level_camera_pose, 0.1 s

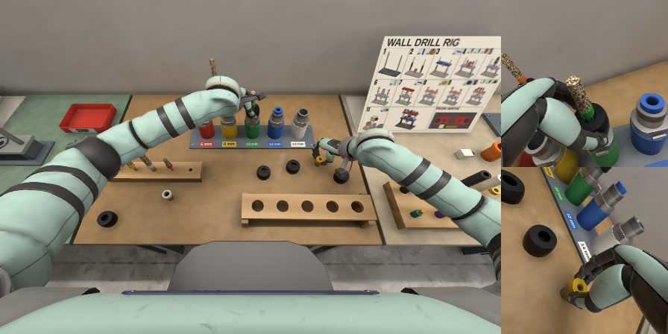R 227 558 339, 0 100 0, -50 0 87, 17, tips 13 24 105, 19 53 105, 5 55 105. L 4 469 469, 44 89 10, 21 0 -98, 39, tips 15 -11 105, 21 -62 105, 6 -63 105. Base. Head 0 56. Camera 1395, 0 87 49, 100 0 0
R557639335500600500450500587017t500500500i500500500m500500500 L501617367544589510521500402039t500500500i500500500m500500500 B500500500 E500500

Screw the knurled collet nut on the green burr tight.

R557639335500600500450500587002t501517495i500493498m500492496 L501618367545588489478499403024t498487499i499510498m499509498
